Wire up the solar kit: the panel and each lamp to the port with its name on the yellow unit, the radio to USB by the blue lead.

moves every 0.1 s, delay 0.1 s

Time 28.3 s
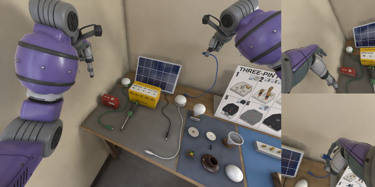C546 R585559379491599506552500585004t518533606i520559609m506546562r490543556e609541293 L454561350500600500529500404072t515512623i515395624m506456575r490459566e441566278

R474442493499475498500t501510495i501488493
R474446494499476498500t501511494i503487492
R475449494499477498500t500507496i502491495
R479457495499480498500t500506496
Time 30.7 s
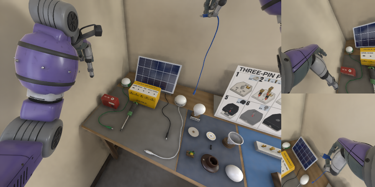C546 R569523374495600500499500600005t519533607i519559609m506546562r490543556e598527304 L454561350500600500529500404072t515512623i515395624m506456575r490459566e441566278

hold
hold
hold
hold
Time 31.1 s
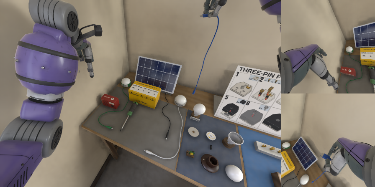C546 R569523374495600500499500600005t519533607i519559609m506546562r490543556e598527304 L454561350500600500529500404072t515512623i515395624m506456575r490459566e441566278

hold
hold
hold
hold
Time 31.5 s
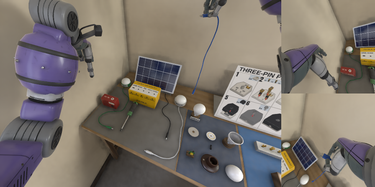C546 R569523374495600500499500600005t519533607i519559609m506546562r490543556e598527304 L454561350500600500529500404072t515512623i515395624m506456575r490459566e441566278

hold
hold
hold
hold
